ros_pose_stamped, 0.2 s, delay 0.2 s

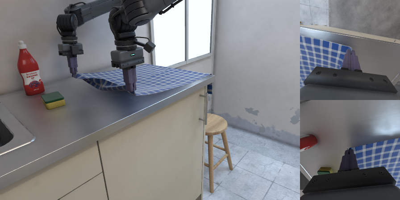R 443 -43 981, 5 6 -100, -70 -70 -8, 3. L 151 249 983, 0 1 -100, 71 71 0, 2. Base. Camera 70 909 1203, 3 -92 -38, -100 0 -7
right_pose: {position: {x: 0.4431, y: -0.0435, z: 0.9810}, orientation: {x: -0.923, y: 0.382, z: -0.013, w: 0.038}}
right_gripper: {position: 0.0025}
left_pose: {position: {x: 0.1505, y: 0.2492, z: 0.9834}, orientation: {x: -0.383, y: -0.924, z: -0.002, w: 0.002}}
left_gripper: {position: 0.0025}
base: {forward: 0.0000, left: 0.0000, turn_left: 0.000}

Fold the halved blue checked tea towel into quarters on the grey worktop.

right_pose: {position: {x: 0.4766, y: -0.0097, z: 0.9465}, orientation: {x: -0.917, y: 0.380, z: -0.044, w: 0.110}}
right_gripper: {position: 0.0000}
left_pose: {position: {x: 0.1832, y: 0.2822, z: 0.9441}, orientation: {x: -0.380, y: -0.925, z: -0.002, w: 0.002}}
left_gripper: {position: 0.0009}
